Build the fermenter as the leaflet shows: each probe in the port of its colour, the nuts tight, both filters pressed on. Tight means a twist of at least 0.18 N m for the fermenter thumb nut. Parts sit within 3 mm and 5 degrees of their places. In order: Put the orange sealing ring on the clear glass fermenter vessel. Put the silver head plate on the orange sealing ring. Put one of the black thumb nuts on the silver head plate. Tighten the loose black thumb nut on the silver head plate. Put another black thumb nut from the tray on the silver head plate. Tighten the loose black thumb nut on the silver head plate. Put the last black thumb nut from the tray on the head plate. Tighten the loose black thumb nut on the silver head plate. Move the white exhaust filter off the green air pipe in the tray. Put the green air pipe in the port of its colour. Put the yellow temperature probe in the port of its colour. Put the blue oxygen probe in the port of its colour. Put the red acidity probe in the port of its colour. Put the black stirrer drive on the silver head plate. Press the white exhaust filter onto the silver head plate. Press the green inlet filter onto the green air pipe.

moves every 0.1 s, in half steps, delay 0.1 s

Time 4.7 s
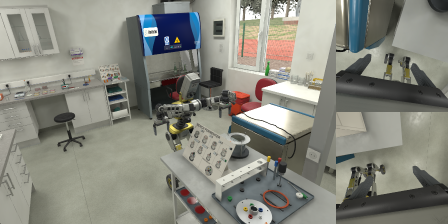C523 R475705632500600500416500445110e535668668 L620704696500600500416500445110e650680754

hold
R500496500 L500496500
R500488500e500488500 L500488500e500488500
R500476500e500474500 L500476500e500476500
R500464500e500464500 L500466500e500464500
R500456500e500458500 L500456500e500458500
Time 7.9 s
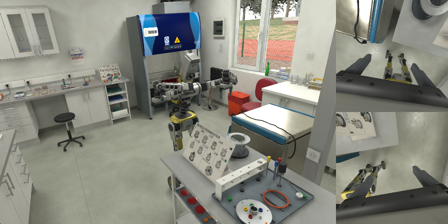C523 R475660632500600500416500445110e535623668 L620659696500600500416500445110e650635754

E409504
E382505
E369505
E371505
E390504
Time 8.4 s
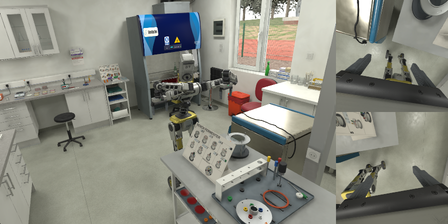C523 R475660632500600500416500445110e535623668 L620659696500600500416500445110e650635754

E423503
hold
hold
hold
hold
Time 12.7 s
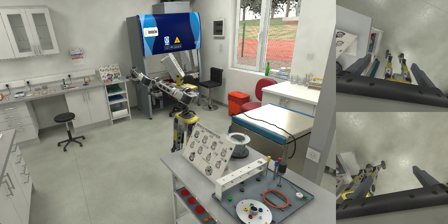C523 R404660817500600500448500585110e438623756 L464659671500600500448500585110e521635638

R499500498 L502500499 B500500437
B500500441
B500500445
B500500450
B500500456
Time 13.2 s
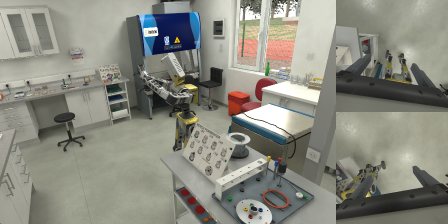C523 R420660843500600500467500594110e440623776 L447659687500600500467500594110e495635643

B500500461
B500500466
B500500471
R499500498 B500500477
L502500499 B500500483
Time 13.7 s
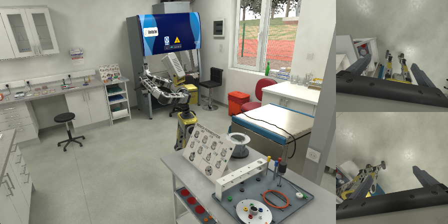C523 R430660855500600500479500598110e443623786 L439659697500600500479500598110e482635648

L500500497 B500500489
R499500498 B500500494
B501500499
B504500504
B508500507
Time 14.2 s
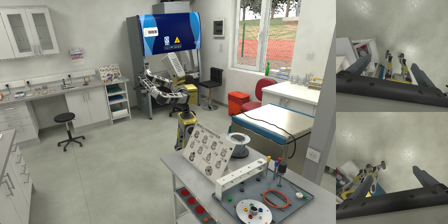C523 R431660856500600500480500598110e442623787 L437659698500600500480500598110e479635648

B512500510
B515500513
L500500500 B519500517
B523501521
R499500498 B526501524
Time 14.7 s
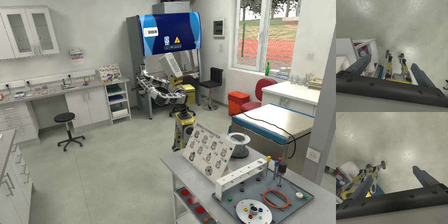C523 R418660849500600500475500597110e432623781 L432659691500600500475500597110e477635644

B530501526
L501500497 B533501529
B537501533
B540501536
B543501539
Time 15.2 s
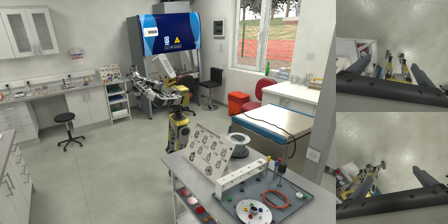C523 R391660831500600500464500593110e413623765 L423659676500600500464500593110e473635634

R497500499 B546502541
B549502544
B552502546
B554502549
B557503551
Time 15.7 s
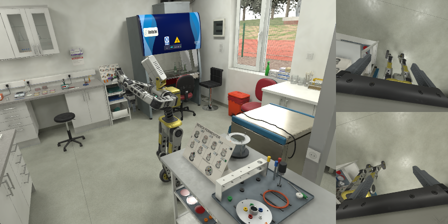C523 R355660800500600500449500586110e388623739 L412659652500600500449500586110e469635619

B560503554
B562503556
R499500498 B564503558
B566504559
L502500500 B569504561
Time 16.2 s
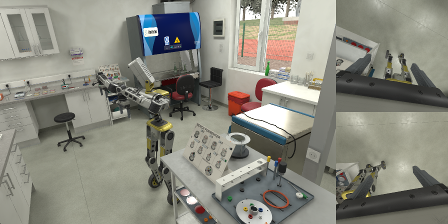C523 R318660753500600500432500574110e363623700 L405659621500600500432500574110e467635600

B570504563
B572504565
B573505566
B574505566
B575505567
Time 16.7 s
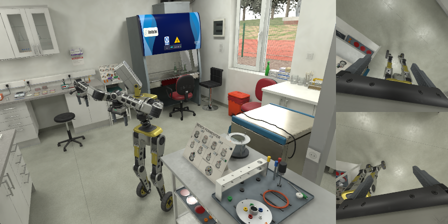C523 R289660691500600500417500555110e346623650 L405659583500600500417500556110e470635578

B576504568
B577504569
B578505570
B578505570
B578505570
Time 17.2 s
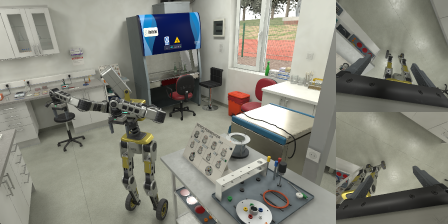C523 R275660619500600500405500532110e340623594 L415659544500600500405500533110e479635555

B578505570
B578505570
B578505570
B577505569
B576505568
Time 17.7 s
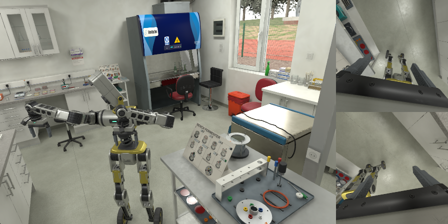C523 R280660545500600500400500507110e350623538 L434659509500600500400500507110e494635536

B575505568
B574505567
B573504566
B572504564
B570504563
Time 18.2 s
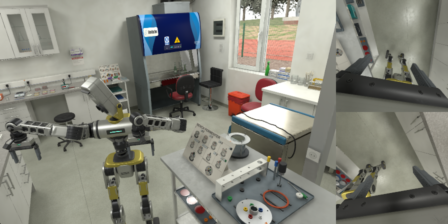C523 R303660478500600500402500482110e372623488 L461659481500600500402500483110e512635522

B568504561
B567503560
B565503558
B562503556
B560503554
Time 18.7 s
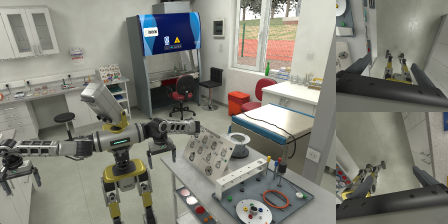C523 R336660425500600500408500461110e401623450 L490659462500600500408500462110e530635513

B557503551
B555503549
B552502547
B549502544
B546501541
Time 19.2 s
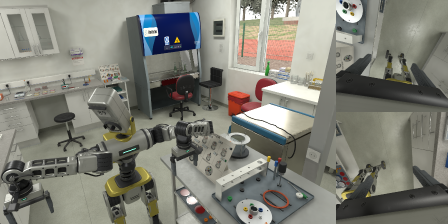C523 R371660388500600500416500446110e431623424 L516659452500600500416500446110e547635510

B543501539
B540501536
B537502533
L500500500 B534501530
B530501527
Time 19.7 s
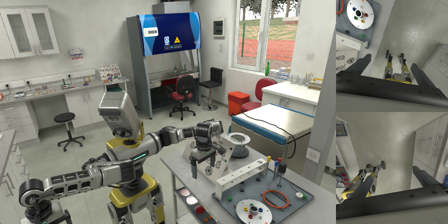C523 R401660365500600500424500435110e455623408 L536659447500600500424500435110e559635509

R498500500 B526500523
B522500520
B519500517
R496500502 L498500500 B516500514
B512500511
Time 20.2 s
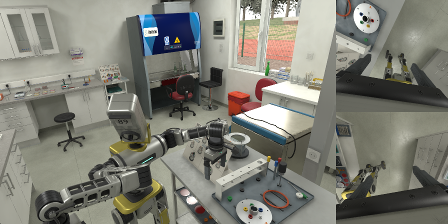C523 R418660354500600500429500430110e469623401 L547660446500600500429500430110e565635508

R498500500 B508500507
L498498500 B504500504
hold
hold
hold
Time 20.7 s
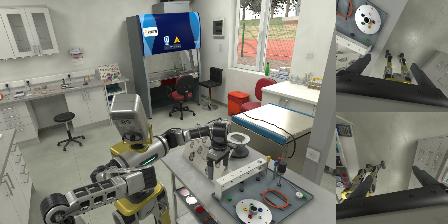C523 R421660352500600500430500429110e472623400 L549659446500600500430500429110e567635508

B500500501
B501500505
B501500509
B501500514
B502500519
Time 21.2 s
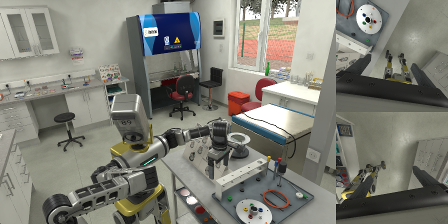C523 R424660351500600500432500427110e474623400 L550659448500600500431500427110e566635511

B502500525
R502500500 B503500529
B503500534
L500500502 B503500538
R502500500 B503500543
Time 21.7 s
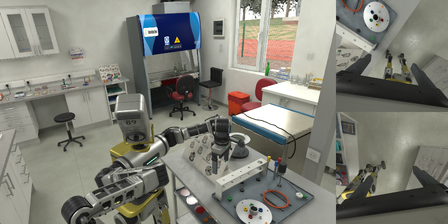C523 R441660349500600500440500420110e485623403 L555659459500600500440500420110e564635524

B504500547
B505500551
B505501555
B505501559
L502500502 B505500563
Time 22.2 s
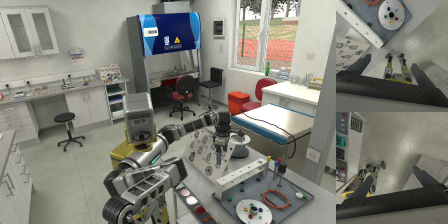C523 R470660349500600500457500410110e503623411 L560659479500600500457500410110e557635544

B505500567
R501500498 L500500500 B506500570
B506501572
B506501575
B506500578
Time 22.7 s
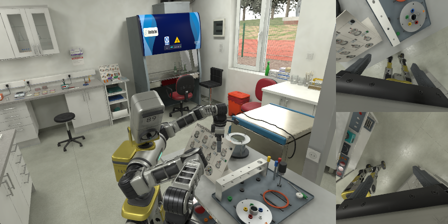C523 R508660357500600500482500402110e523623426 L561659507500600500482500402110e541635569

R499500502 B507500580
B507500582
B507501584
B507501586
B507501587
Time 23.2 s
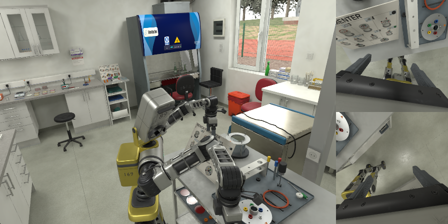C523 R548660380500600500512500401110e541623449 L553659538500600500512500401110e515635591

B507500588
R500500500 B508500588
B508500589
B508501589
L498500501 B507501589
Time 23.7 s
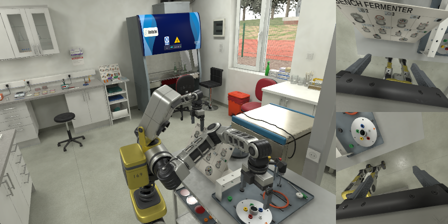C523 R581660416500600500544500410110e552623480 L535659567500600500544500410110e481635605

B507501588
B507501587
B507500587
B507500586
B507500584
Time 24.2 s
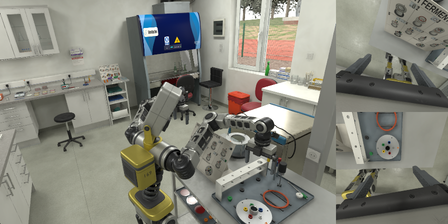C523 R600660460500600500570500429110e552623511 L508659589500600500570500429110e445635607

B507501581
B507501580
B507501578
B506500575
B506500572
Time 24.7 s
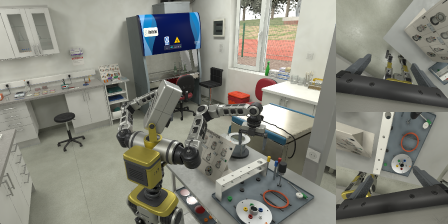C523 R604660503500600500588500452110e544623538 L479659600500600500588500452110e413635599

B506500569
B506500566
B505501562
R501500498 B505501558
B504500555
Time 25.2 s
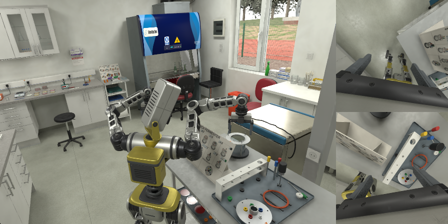C523 R598660538500600500597500474110e531623558 L453659602500600500597500474110e390635587

L502500501 B504500551
B504500547
B504500542
B503500538
R501500498 B503500533
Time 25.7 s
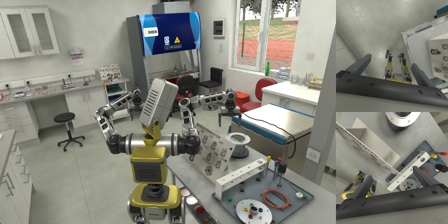C523 R589660561500600500600500491110e520623570 L436659600500600500600500491110e376635574

B502500528
B502500523
B501500519
R501500498 L503500500 B501500514
B501500509
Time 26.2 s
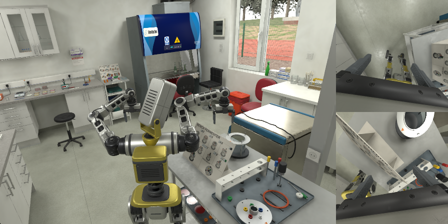C523 R584660572500600500600500499110e514623575 L428659598500600500600500499110e370635567

R501500498
hold
hold
hold
hold
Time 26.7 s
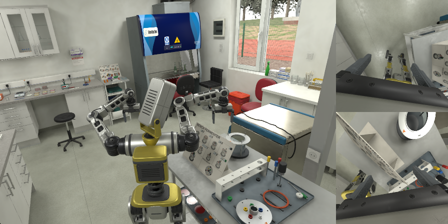C523 R583660572500600500600500500110e514623575 L427659598500600500600500500110e370635567

E499500
E484503
E455507
E424512
E404515
E405515
E427512
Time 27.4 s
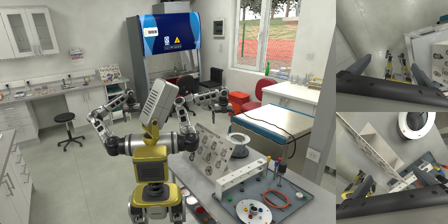C523 R583660572500600500600500500110e514623575 L427659598500600500600500500110e370635567

hold
hold
hold
hold
hold
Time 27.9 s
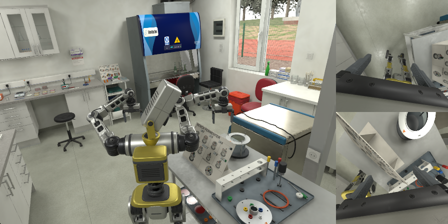C523 R583660572500600500600500500110e514623575 L427659598500600500600500500110e370635567

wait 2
R519512483500506500490
R541528465500512500477
R561546449500520500500
R571556440498526498490
R574560433498530498500
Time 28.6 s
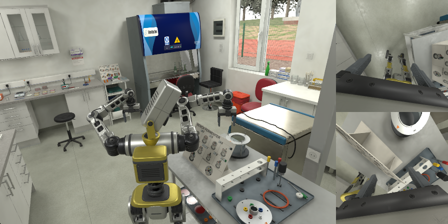C523 R593667564500600500599500489077e525626577 L427659598500600500600500500110e370635567

R573562428499532496492
R570564424501532496500
R564564421501534496491
R560566420499534496500
R558564420499534496492e581522479
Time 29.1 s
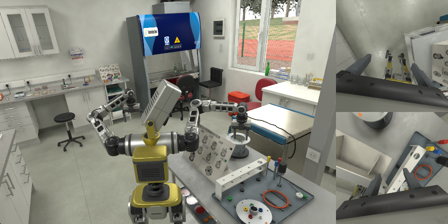C523 R611684544503600499592497460060e547632576 L427659598500600500600500500110e370635567

R554566419500536498500
R551566416502536498491
R547570415502536500500
R544572417500536500489
R540576418500536500500
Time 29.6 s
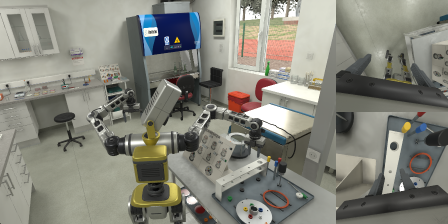C523 R625702522502600499574498432032e569640566 L427659598500600500600500500110e370635567

R536578417502536500492
R534582421502536502500
R532584431502532502500
R524576452502520500500
R514560470500508500500
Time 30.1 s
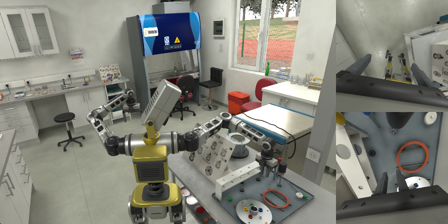C523 R634723502500600500549500413024e585649550 L427659598500600500600500500110e370635567

R505534487
R501512496
hold
hold
R504528501
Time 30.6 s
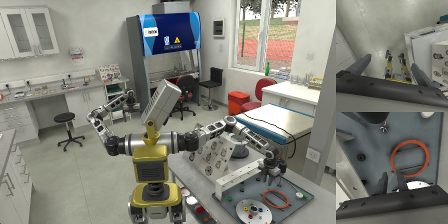C523 R635730499500600500548500412024e587650548 L427659598500600500600500500110e370635567

R506554501
R506566501
R502560502
R500546502500502498500
R500530502
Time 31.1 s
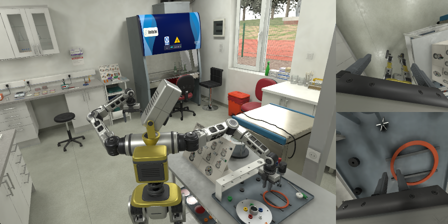C523 R636743500500600500548500412024e590655543 L427659598500600500600500500110e370635567

R500514500
hold
R500500500
R500500500500500500476
hold
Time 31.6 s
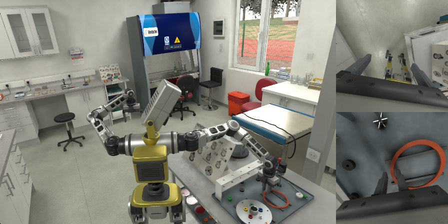C523 R636746500501600500547500412016e590655543 L427659598500600500600500500110e370635567

hold
hold
R500498502
R500488500
R500474500
R498454500
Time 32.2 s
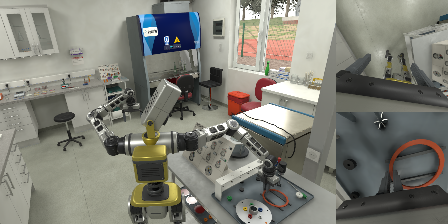C523 R636743500501600500547500412009e589654544 L427659598500600500600500500110e370635567

R498444500
R500462500
R500486500
hold
hold
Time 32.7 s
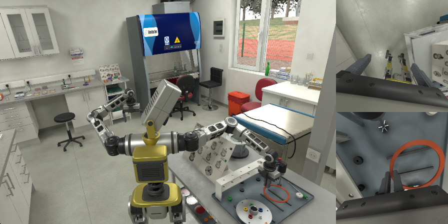C523 R636736500501600500547500412009e588652546 L427659598500600500600500500110e370635567

R491474517
R479448535500498500500
R467426555500494500500
R461416568500490502500
R461416578502484502500
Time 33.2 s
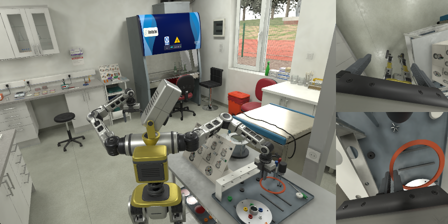C523 R630721510501600500551500414009e579645558 L427659598500600500600500500110e370635567

R465422587504478503500
R469434600504474503500
R472446613503470505500
R479458618502466502500
R485464621504462503500
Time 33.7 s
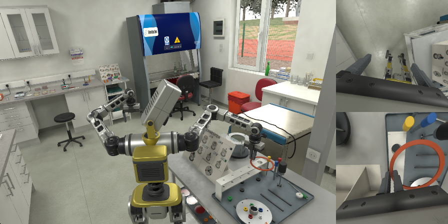C523 R622705538499600502571502429009e561637571 L427659598500600500600500500110e370635567

R486470624504462501500
R486474626504462501500
R486478626502460500500
R486482626500460498500
R486486624500460498500
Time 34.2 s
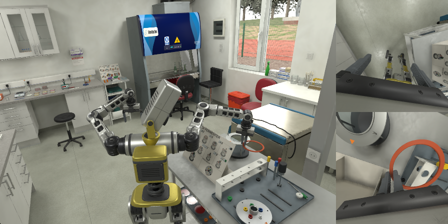C523 R618698571497600503591504459009e548636576 L427659598500600500600500500110e370635567

R482490623500458498500
R479490622499456496500
R473494621499454496500
R468512612499452496500
R472530594498454498500
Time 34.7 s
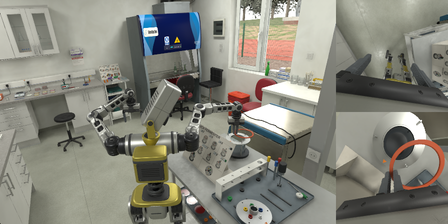C523 R612697603499600500600501499009e544639579 L427659598500600500600500500110e370635567

R483542558498468498500
R494544521500484498500
R500530502502494500500
R500512498
hold
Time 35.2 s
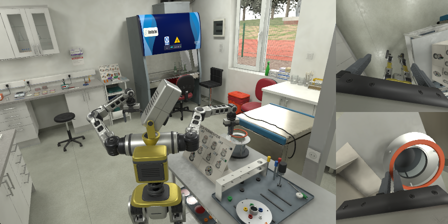C523 R609705610500600500599500515009e544645580 L427659598500600500600500500110e370635567

hold
R500500500
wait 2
R500520498
R499538496
R501542496502500498500
R500534498
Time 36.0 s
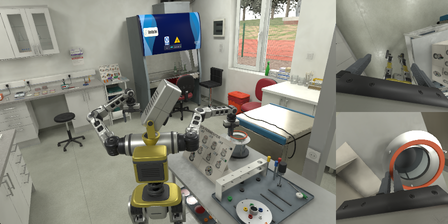C523 R609711610500600500599500515009e544648580 L427659598500600500600500500110e370635567

R500524500
R500516500
hold
hold
R500502500500500500514
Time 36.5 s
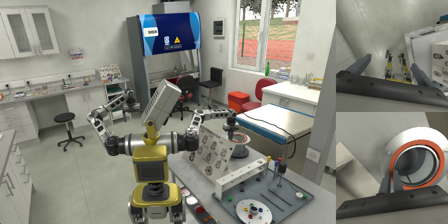C523 R609715610501600501599499515009e544649580 L427659598500600500600500500110e370635567

R500502500500500500511
hold
hold
hold
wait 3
R500468500
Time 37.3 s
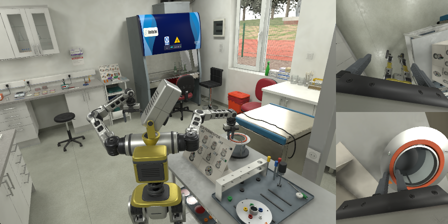C523 R609715610501600501599499515020e544650580 L427659598500600500600500500110e370635567

R499438496500500500507
R497426473498504502500
R496436444496510501505
R496454414496530501500
R495472389494548501504
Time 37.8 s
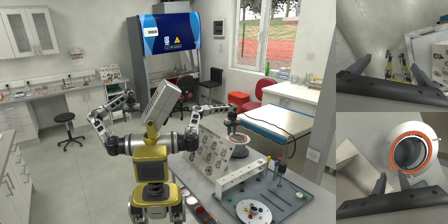C523 R609700599500600499600500505032e539640580 L427659598500600500600500500110e370635567

R497484377493558503500e484478497
R500490374493558503500e499482496
R500496372493560503500e511490496
R502498372491560502505e522496494
R502498374493560503500
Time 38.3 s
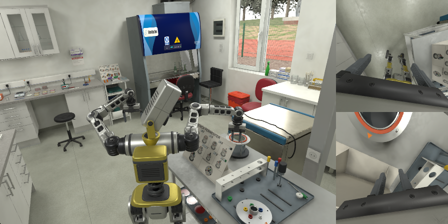C523 R608697566496600495588501453041e539636579 L427659598500600500600500500110e370635567

R501498378493560503503
R501498378493560503500
R501502378495560503500
R501504378495560503500
R501506378495560503505
